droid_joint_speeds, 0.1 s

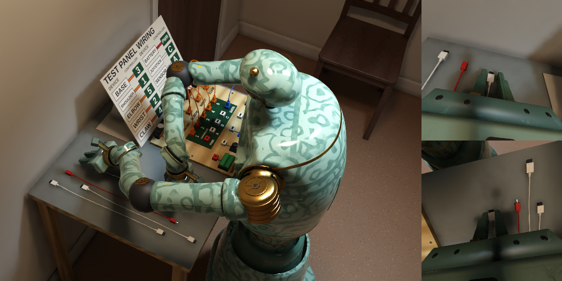R joints 91 2 -104 105 110 -89 142, 321 63 53, -17 5 -98, 21 98 1, 15. L joints 86 3 -112 66 29 -55 -69, 684 -31 29, 80 -19 -56, -24 -97 -2, 23. Torso joints 229. Base. Camera 179 982 1433, 5 -65 -76, -98 -18 9

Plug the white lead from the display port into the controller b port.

[0.00, -0.01, 0.00, -0.01, 0.00, 0.00, 0.00, 1.00, -0.06, -0.03, -0.02, -0.09, -0.07, 0.06, 0.02, 0.79, 0.000, 0.000, 0.000, 0.00]
